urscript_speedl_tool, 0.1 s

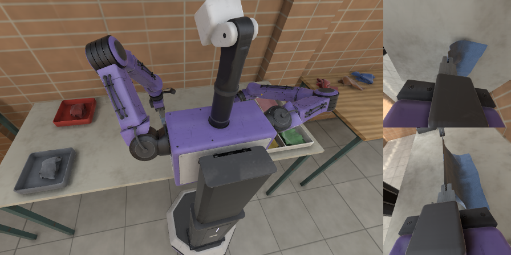R 183 709 769, -87 46 -18, -20 0 98, 2. L -140 721 706, 15 99 -3, -20 6 98, 2. Base. Camera 1667, 2 76 65, 100 -3 0

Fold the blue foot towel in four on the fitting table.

speedl(in_tool([-0.032, -0.093, 0.019, 0.00, 0.00, 0.00]), a=5) # right
rq_move(255) # right
speedl(in_tool([0.006, -0.087, 0.046, 0.14, -0.01, -0.02]), a=5) # left
rq_move(250) # left
set_base([0.000, 0.000, 0.00])
